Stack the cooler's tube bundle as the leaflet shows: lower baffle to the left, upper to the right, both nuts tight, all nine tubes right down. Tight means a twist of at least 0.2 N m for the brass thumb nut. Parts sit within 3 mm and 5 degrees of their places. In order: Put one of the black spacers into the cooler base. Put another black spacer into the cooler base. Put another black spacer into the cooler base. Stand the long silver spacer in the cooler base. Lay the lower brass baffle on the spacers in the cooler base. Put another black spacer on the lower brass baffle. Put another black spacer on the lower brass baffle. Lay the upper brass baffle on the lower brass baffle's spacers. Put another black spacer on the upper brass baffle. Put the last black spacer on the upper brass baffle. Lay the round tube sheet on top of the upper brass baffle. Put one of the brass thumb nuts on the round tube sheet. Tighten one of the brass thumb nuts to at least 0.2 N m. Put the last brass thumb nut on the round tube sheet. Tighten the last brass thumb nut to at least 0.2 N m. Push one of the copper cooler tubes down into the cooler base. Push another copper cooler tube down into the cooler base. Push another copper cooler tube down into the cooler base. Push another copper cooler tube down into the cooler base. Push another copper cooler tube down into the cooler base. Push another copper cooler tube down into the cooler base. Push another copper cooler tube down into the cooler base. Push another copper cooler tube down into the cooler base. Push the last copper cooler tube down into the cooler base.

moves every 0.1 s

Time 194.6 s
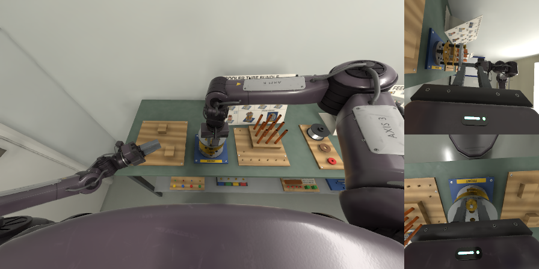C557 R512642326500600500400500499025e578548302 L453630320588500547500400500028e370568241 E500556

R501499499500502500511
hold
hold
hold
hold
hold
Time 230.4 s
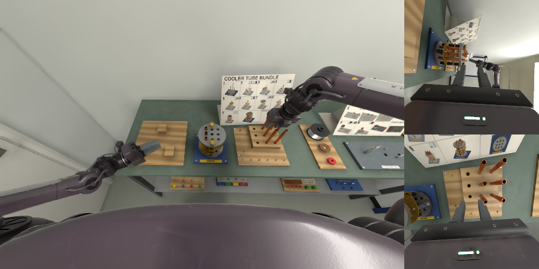C557 R585633344500597524600501498030e620541267 L453630320588500547500400500028e369568242 E500556

R532500498e509510486
R519500498
R508499499
R502499499
hold
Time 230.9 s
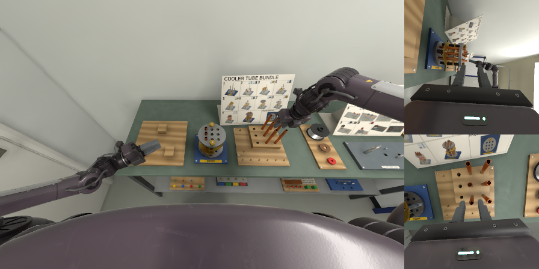C557 R592633343500597524600500498030e623544262 L453630320588500547500400500028e369568241 E500556

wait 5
R499499499
hold
hold
R500500499
hold
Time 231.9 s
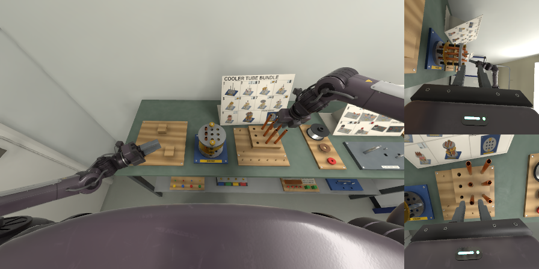C557 R592633343500597524600500497030e622544262 L453630320588500547500400500028e369568242 E500556

R500503499
R500510498
R500515498
R500516498
R500513499500500500478
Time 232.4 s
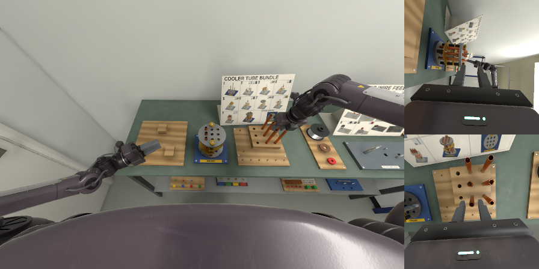C557 R592638343500597524600500497030e622546263 L453630320588500547500400500028e369568242 E500556

R500509499
R500505499
hold
hold
hold
hold
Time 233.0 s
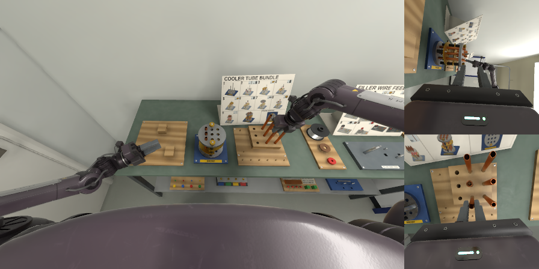C557 R592642343500597524600500497013e622546264 L453630320588500547500400500028e369568242 E500556

R500499499501500500495
hold
R500499499500500500500
hold
hold
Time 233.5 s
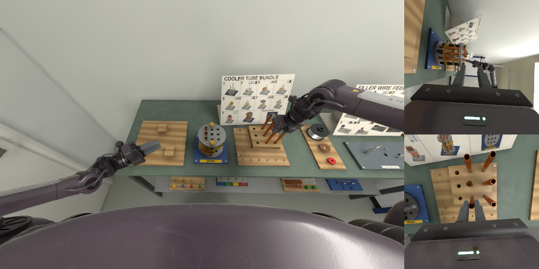C557 R592642343500597524600500497013e622546264 L453630320588500547500400500028e369568242 E500556

R500487499
R500473499
R499462498
R496457497
R480461496e496485504
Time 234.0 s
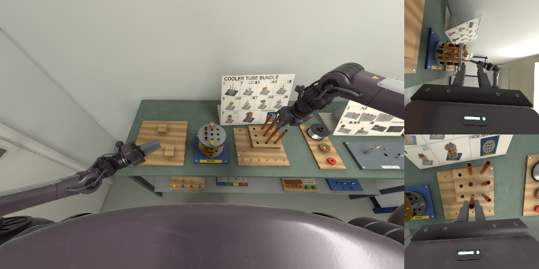C557 R592627343500597524600500497013e623543261 L453630320588500547500400500028e369568241 E500556

R461469494
R452476493
R448480492
R448482492e481485525
R449482491e476476525
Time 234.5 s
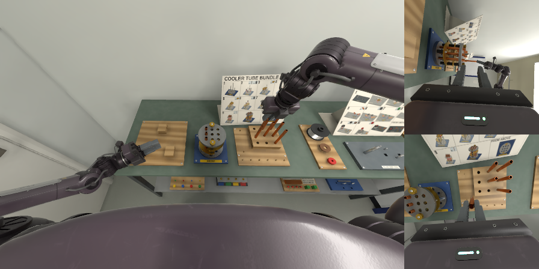C557 R566614340501597524600500497013e616535270 L453630320588500547500400500028e369568241 E500556

R449483491e471470524
R449483491e468471523
R448483491e465475523
R448483492e462474520
R449484492e460477518
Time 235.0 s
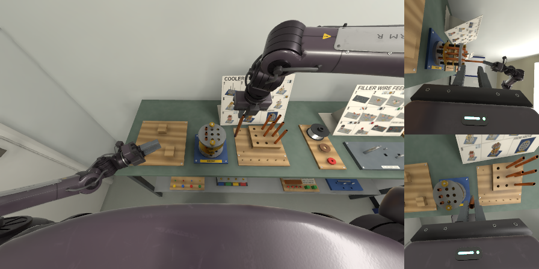C557 R537605336501597524600500497013e599520283 L453630320588500547500400500028e370568241 E500556

R450485492e461483517
R449488491e457483515
R453493492e456483511
R470504494e471494509
R489514497e488505508
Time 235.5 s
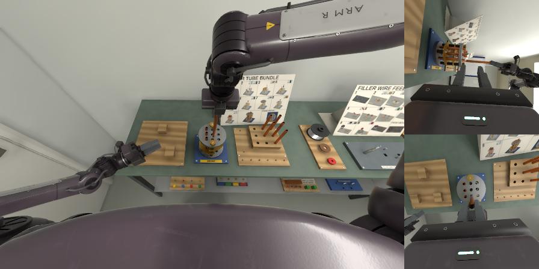C557 R513601333501597524600500497013e579511290 L453630320588500547500400500028e370568241 E500556

R501512499
R504505499
R502501498
hold
hold
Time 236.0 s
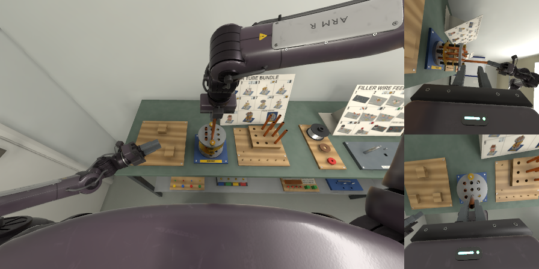C557 R512605332500597524600500497013e577513291 L453630320588500547500400500028e369568241 E500556

hold
hold
hold
R503499499
R504499499
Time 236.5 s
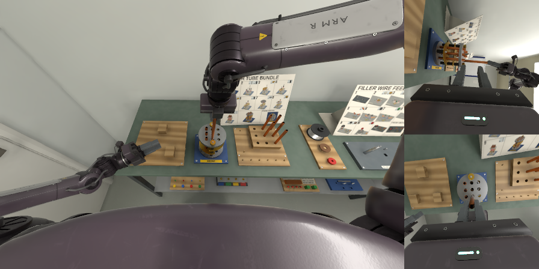C557 R512605333500597524600500497013e578513291 L453630320588500547500400500028e370568241 E500556

hold
hold
hold
R500502499
R500505499
R501506499
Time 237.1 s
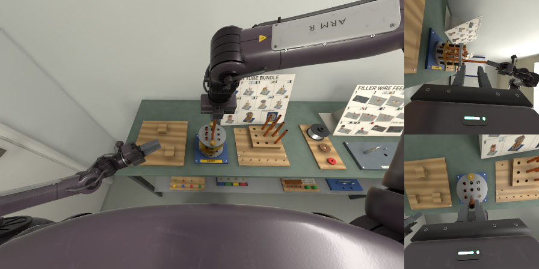C557 R512606333500597524600500497013e578514291 L453630320588500547500400500028e370568241 E500556

R501505499
R501503498
hold
hold
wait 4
R500499499
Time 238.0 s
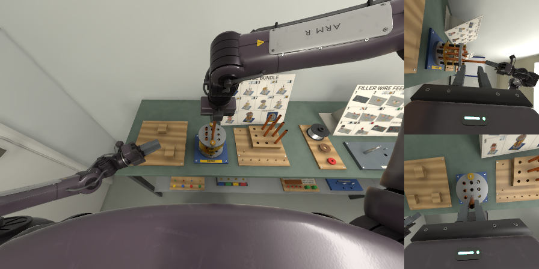C557 R512608333500597524600500497013e578514292 L453630320588500547500400500028e370568241 E500556

hold
hold
hold
R501509498
R501520498
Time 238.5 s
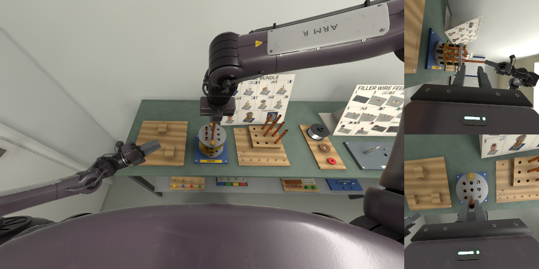C557 R512609333501597524600500497013e577515293 L453630320588500547500400500028e370568242 E500556

R501530499
R501536499
R502538499e492518511
R502538499
R501533498
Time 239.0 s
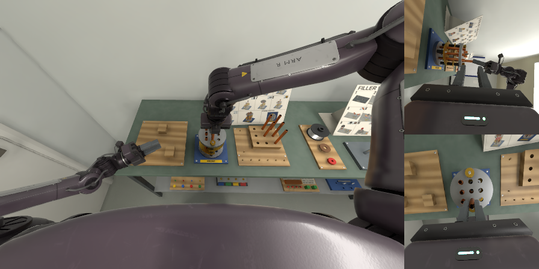C557 R512629333501597524600500497013e574525298 L453630320588500547500400500028e370568241 E500556

R501528498
R501521499
R501515499
R501510498
R501507498500500500510
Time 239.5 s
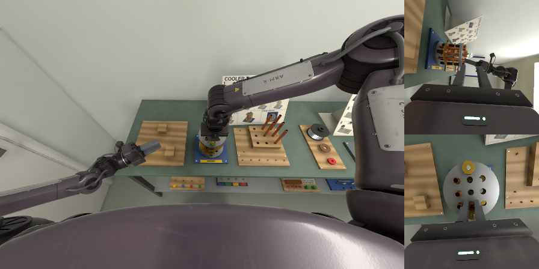C557 R512641332501597524600500497013e572532301 L453630320588500547500400500028e370568241 E500556

R501504499500500500506
hold
hold
hold
hold
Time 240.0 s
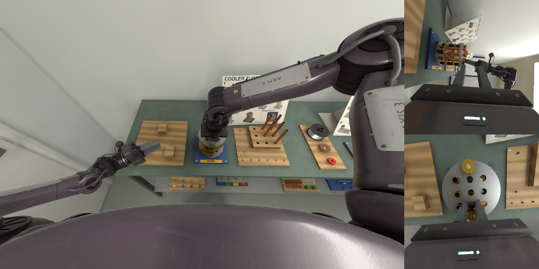C557 R512642333501597524600500497019e572533301 L453630320588500547500400500028e370568241 E500556

hold
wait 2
R501488499
R504478500500500500511
R517478503e515485491
R532483507
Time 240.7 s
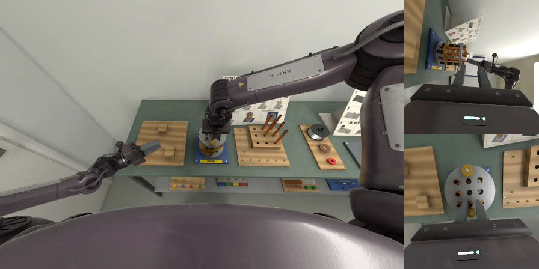C557 R516635333501597524600500497019e576528299 L453630320588500547500400500028e370568241 E500556

R543489511
R549496513e540507485
R550499514e541513484
R550500514e539517483
R549500514e534515482
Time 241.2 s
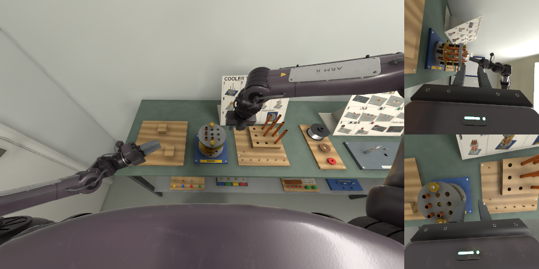C557 R540632341500597524600500498030e597531289 L453630320588500547500400500028e369568241 E500556

R550500513e530516481
R550500513e527513480
R550500514e522511482
R550500514e519512483
R549501513e516512485
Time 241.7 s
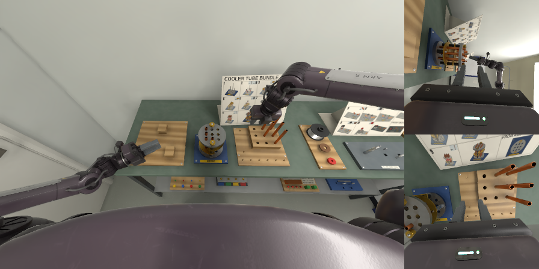C557 R568632349500597524600500498030e611538278 L453630320588500547500400500028e369568241 E500556

R550501513e511506488
R548499514
R539499511501500500500
R528499508
R517500504
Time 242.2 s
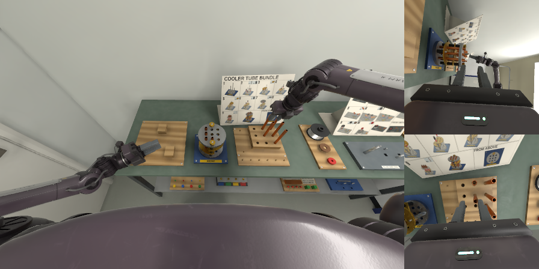C557 R591633355500597524600500498030e616541273 L453630320588500547500400500028e369568241 E500556

R507499501
hold
hold
hold
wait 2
R499500499
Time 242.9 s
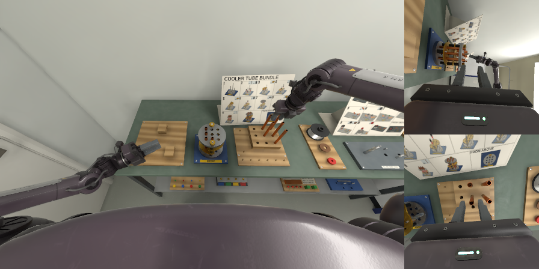C557 R593633356500597524600500498030e616541272 L453630320588500547500400500028e369568241 E500556

hold
hold
hold
R500506498
R500513498
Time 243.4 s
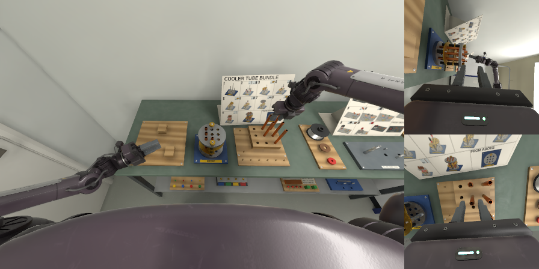C557 R592635356500597524600500498030e616541273 L453630320588500547500400500028e369568241 E500556

R501516498
R501515498500500500478
R500512499
R500507499
R500503498
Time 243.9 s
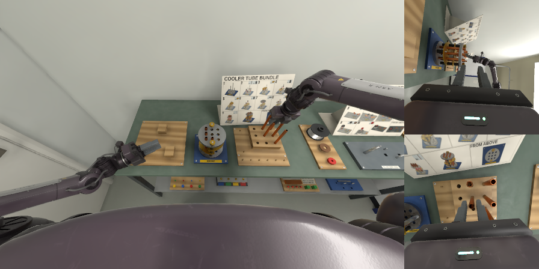C557 R592642356500597524600500498015e615544274 L453630320588500547500400500028e369568241 E500556

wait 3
R500499499500500500495
hold
hold
R500489499
R500477499
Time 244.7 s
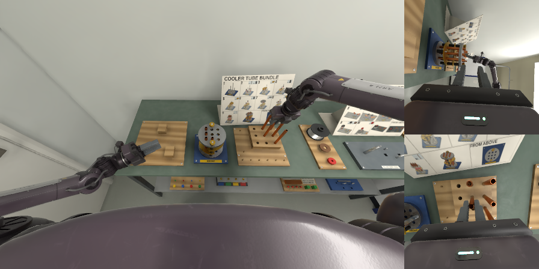C557 R592640355501597524600500498013e616544273 L453630320588500547500400500028e369568241 E500556

R500466499
R498460498e499484497
R485462495
R471468493
R461475492
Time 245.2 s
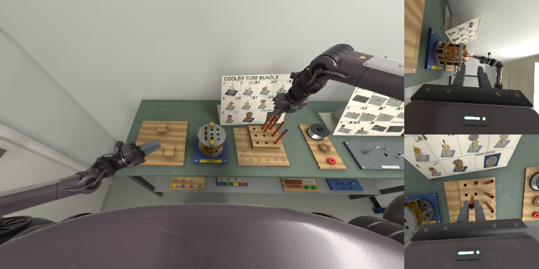C557 R586621354500597525600500498013e616536272 L453630320588500547500400500028e369568242 E500556

R456479490
R454482489
R453484489
R453485489e480487518
R453485489e478486518
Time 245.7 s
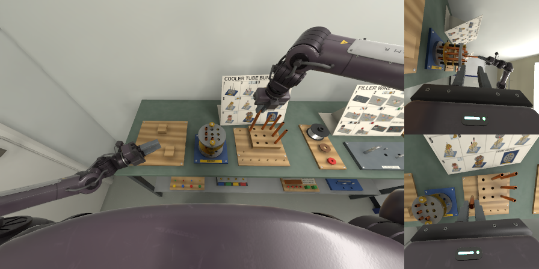C557 R561612349501597524600500497013e609531278 L453630320588500547500400500028e369568241 E500556

R453484489e475482517
R454484489e471479516
R454484489e469480515
R454485489e466478513
R454486489e464480512
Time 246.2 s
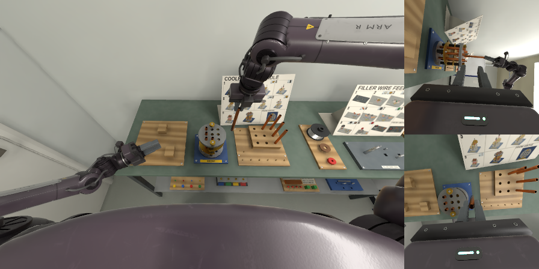C557 R534603344501597524600500497013e594519286 L453630320588500547500400500028e370568241 E500556

R454487489
R455491489
R458496490e463488509
R475506494e473491505
R493512497e489501504
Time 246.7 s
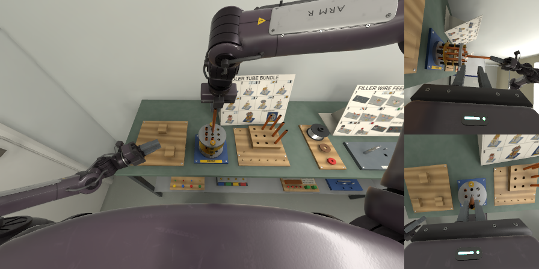C557 R512601340501597524600499498013e576513292 L453630320588500547500400500028e370568241 E500556

R502511498
R504505499
hold
hold
hold
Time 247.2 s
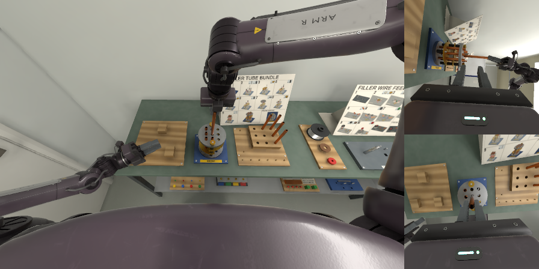C557 R512604340500597524600500498013e576514292 L453630320588500547500400500028e369568241 E500556

R500499499
hold
R502502499
R502505500
R502506499
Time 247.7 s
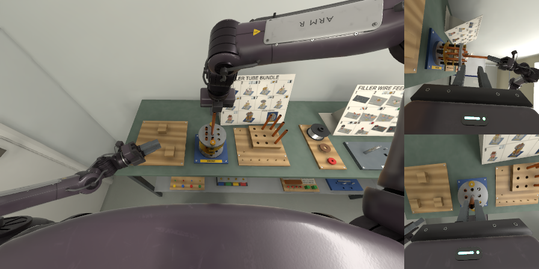C557 R512606340501597524600500498013e576515293 L453630320588500547500400500028e370568241 E500556

R501506499
hold
hold
hold
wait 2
R502499498
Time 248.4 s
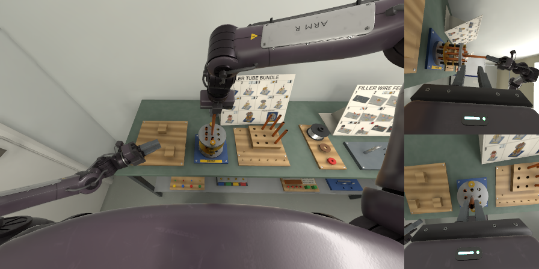C557 R512607340501597524600500498013e575516293 L453630320588500547500400500028e370568241 E500556

hold
R502499499
hold
hold
R501509498
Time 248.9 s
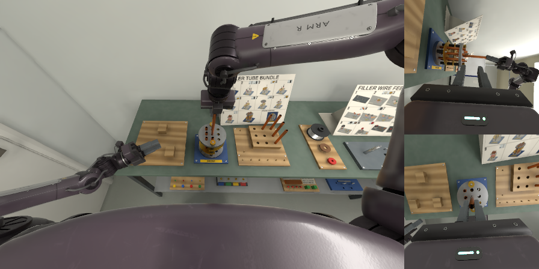C557 R512608340500597524600500498013e576516293 L453630320588500547500400500028e370568241 E500556

R501520498
R501530499
R501536499
R501538499
R501537498e491518510
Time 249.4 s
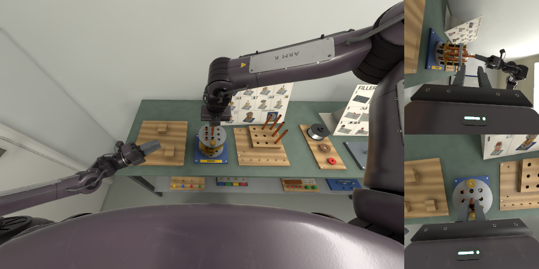C557 R512626340501597524600500497013e574525298 L453630320588500547500400500028e370568241 E500556

R501533498
R501528498
R501522498
R501515499
R501510499
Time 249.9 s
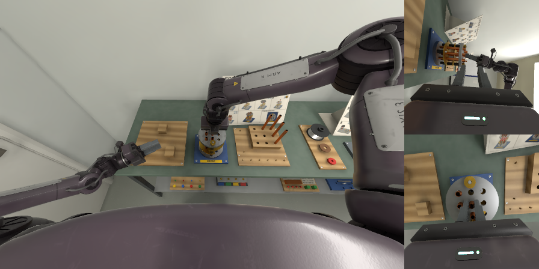C557 R512640340501597524600500498013e572532301 L453630320588500547500400500028e370568241 E500556

R501507498500500500510
R501503499500500500506
hold
hold
hold
hold
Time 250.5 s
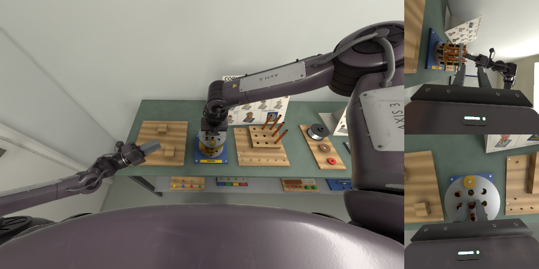C557 R512641340501597524600500498019e571534302 L453630320588500547500400500028e370568241 E500556

hold
hold
R501488498
R503478499500500500511
R517477505
R533483510e523487489
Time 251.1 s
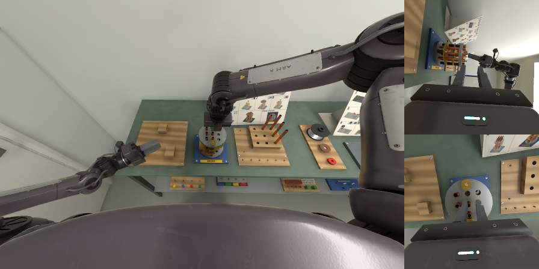C557 R518633342501597524600500498019e575530300 L453630320588500547500400500028e370568241 E500556

R544490514
R548496516
R550499517e533507488
R550500517e532512488
R549501516e528511487
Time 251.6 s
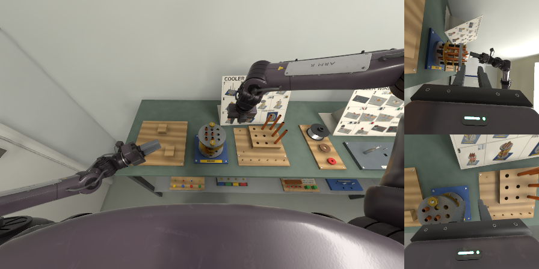C557 R543632351501597524600500498030e592530292 L453630320588500547500400500028e369568241 E500556

R549500516e526513487
R550499516e523511487
R550501516e519512489
R550501517e517515490
R550500517e512510492
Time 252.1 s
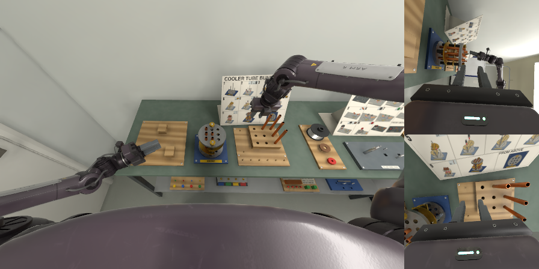C557 R571633360501597524600500498030e605537284 L453630320588500547500400500028e369568241 E500556

R550500517
R547500516e506509496
R539500512e504512499
R529500509e500506501
R518499505
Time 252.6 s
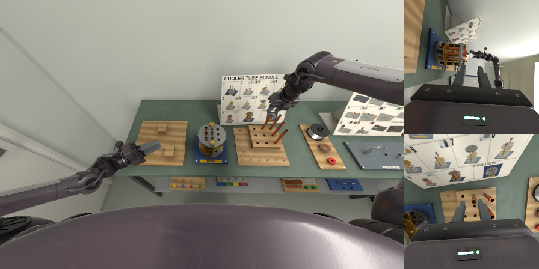C557 R592633368500597524600500498030e608540282 L453630320588500547500400500028e369568241 E500556

R507498502
hold
hold
hold
hold
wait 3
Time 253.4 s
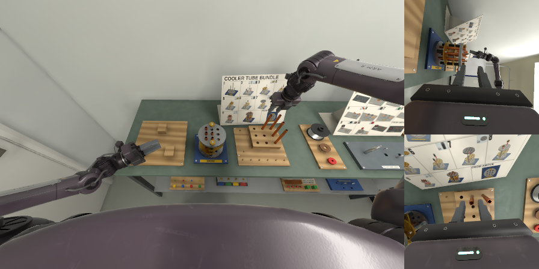C557 R593633368501597524600500498030e608540282 L453630320588500547500400500028e369568241 E500556

R499500498
hold
hold
R501499499
hold
R500503499
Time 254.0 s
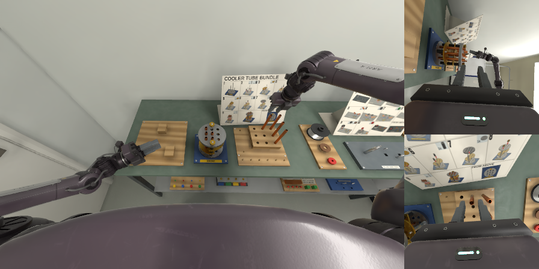C557 R593633368501597524600500498030e608540282 L453630320588500547500400500028e369568241 E500556

R500510498
R501515498
R501516498
R500513498500500500478
R500509499
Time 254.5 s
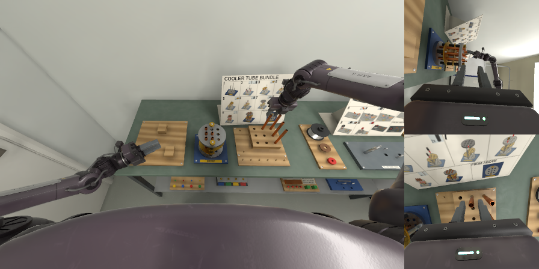C557 R593640368501597524600500498030e608543283 L453630320588500547500400500028e369568241 E500556

R500505499
hold
hold
hold
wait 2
R501499499500500500495
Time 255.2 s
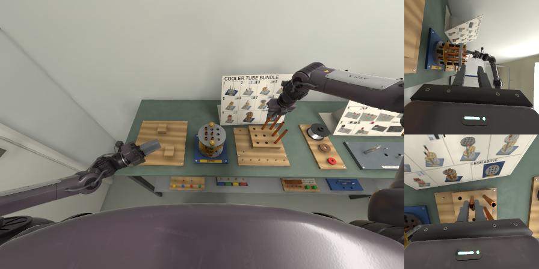C557 R593642368501597524600500498013e607544284 L453630320588500547500400500028e369568241 E500556

hold
R500499498
hold
R500493498
R500483499
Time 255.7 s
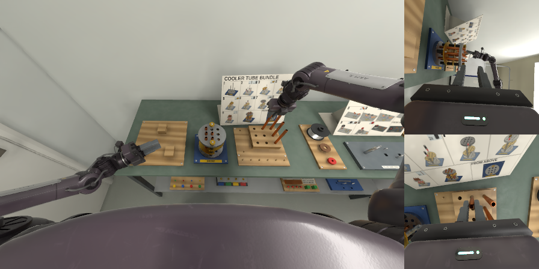C557 R593641368501597524600500498013e608544283 L453630320588500547500400500028e369568241 E500556

R500471499
R500462498
R492461496
R477465493
R465471490500500500500
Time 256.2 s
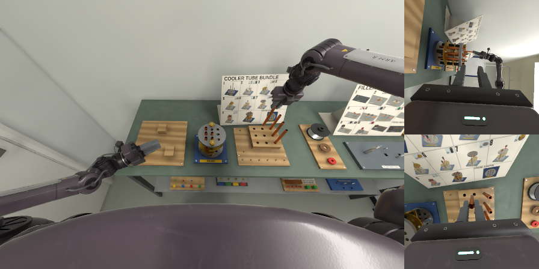C557 R588623367501597524600500498013e609537280 L453630320588500547500400500028e369568241 E500556

R457477488e492487504
R454482487e489487507
R453484487
R454484486
R454484486
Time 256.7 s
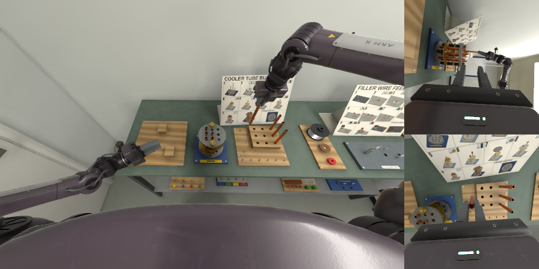C557 R564613360501597524600500498013e604531283 L453630320588500547500400500028e369568241 E500556

R454485486
R453485486e477488513
R453484487e473480511
R454485486e471481510
R454485486e469482509
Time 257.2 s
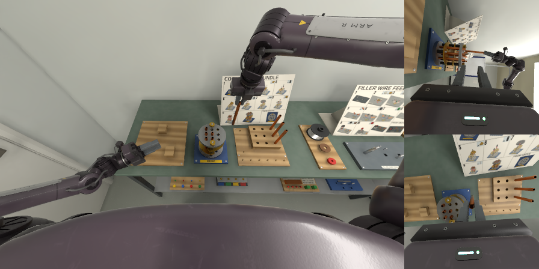C557 R537605354501597524600500498013e592523289 L453630320588500547500400500028e370568241 E500556

R454486487e466482508
R454489486e466486509
R455493486e467494510
R467501490e474500509
R485511494
